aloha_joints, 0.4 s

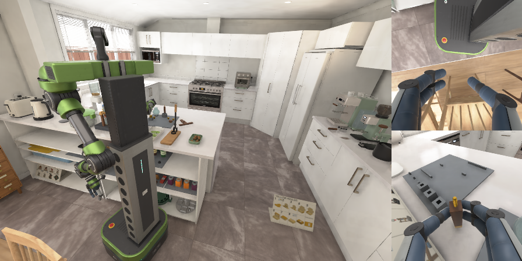R joints 56 39 52 63 -76 33, 612 -755 1003, 72 -39 -57, -48 -88 0, 13, tips 0 -16 144, 12 14 146, -12 15 146. L joints -4 -51 116 3 -105 4, 37 218 762, 0 0 -100, -100 0 0, 40, tips 0 29 145, 12 -28 146, -12 -28 146. Torso joints 688. Base. Camera -915 584 1675, 44 -78 -44, -86 -51 4
[-0.078, -0.887, 2.021, 0.052, -1.831, 0.077, 0.31, 0.000, 0.029, 0.145, 0.012, -0.028, 0.146, -0.012, -0.028, 0.146, 0.985, 0.683, 0.909, 1.096, -1.323, 0.573, 0.11, 0.000, -0.016, 0.144, 0.012, 0.014, 0.146, -0.012, 0.015, 0.146, 0.688, 0.000, 0.000, 0.000]

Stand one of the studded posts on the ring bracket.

[-0.080, -0.887, 2.020, 0.052, -1.831, 0.078, 0.32, 0.000, 0.029, 0.145, 0.012, -0.027, 0.147, -0.012, -0.027, 0.147, 0.985, 0.675, 0.991, 1.081, -1.357, 0.640, 0.00, 0.000, 0.011, 0.129, 0.012, -0.010, 0.135, -0.012, -0.008, 0.135, 0.688, 0.000, 0.000, 0.000]
